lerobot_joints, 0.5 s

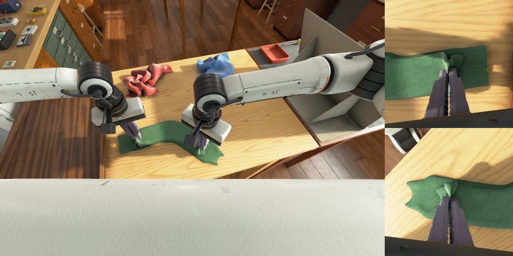R joints 84 20 -101 113 -101 80 -51, 345 -34 28, 0 0 -100, 58 82 0, 4. L joints 85 51 -103 119 -101 77 -91, 381 206 28, 0 0 -100, -34 94 0, 4. Torso joints 355. Base. Head 0 60. Camera 137 0 507, 50 0 -87, 0 -100 0
{"right_j1.pos": 83.5, "right_j2.pos": 20.1, "right_j3.pos": -101.1, "right_j4.pos": 112.6, "right_j5.pos": -101.0, "right_j6.pos": 80.2, "right_j7.pos": -50.5, "right_grip.pos": 3, "left_j1.pos": 85.0, "left_j2.pos": 51.2, "left_j3.pos": -102.6, "left_j4.pos": 118.7, "left_j5.pos": -100.9, "left_j6.pos": 77.2, "left_j7.pos": -91.1, "left_grip.pos": 3, "t1.pos": 355.1, "forward.pos": 0.0, "left.pos": 0.0, "turn_left.pos": 0.0, "pan.pos": 0.1, "tilt.pos": 59.9}

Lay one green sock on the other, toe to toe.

{"right_j1.pos": 82.7, "right_j2.pos": 20.1, "right_j3.pos": -101.9, "right_j4.pos": 112.2, "right_j5.pos": -102.0, "right_j6.pos": 79.4, "right_j7.pos": -50.7, "right_grip.pos": 14, "left_j1.pos": 84.0, "left_j2.pos": 51.2, "left_j3.pos": -103.1, "left_j4.pos": 118.4, "left_j5.pos": -102.2, "left_j6.pos": 76.4, "left_j7.pos": -91.1, "left_grip.pos": 14, "t1.pos": 355.1, "forward.pos": 0.0, "left.pos": -0.1, "turn_left.pos": 0.0, "pan.pos": 0.1, "tilt.pos": 59.9}
